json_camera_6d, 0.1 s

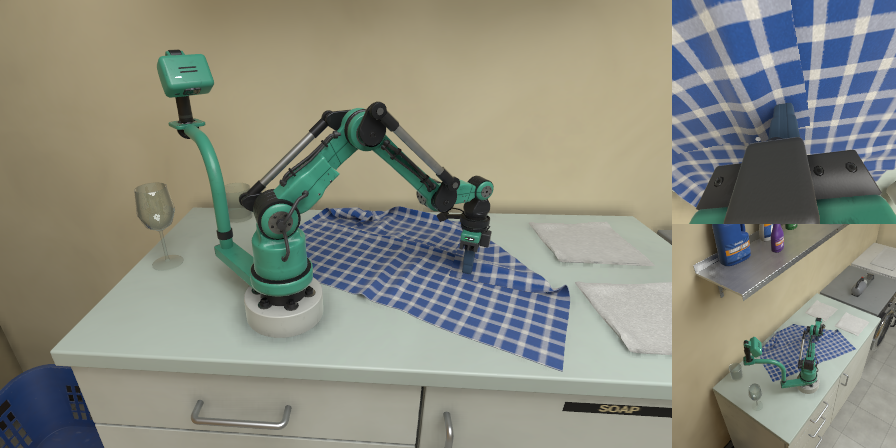R 282 92 864, 1 91 42, -45 38 -81, 0. Camera 484, -2 -90 -44
{"arm": {"position": [0.282, 0.092, 0.864], "rotation": [0.892, 0.182, -0.413, -0.452, 0.378, -0.808], "gripper": 0.000}}

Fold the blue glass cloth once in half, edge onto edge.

{"arm": {"position": [0.281, 0.088, 0.860], "rotation": [0.892, 0.182, -0.414, -0.452, 0.378, -0.808], "gripper": 0.012}}
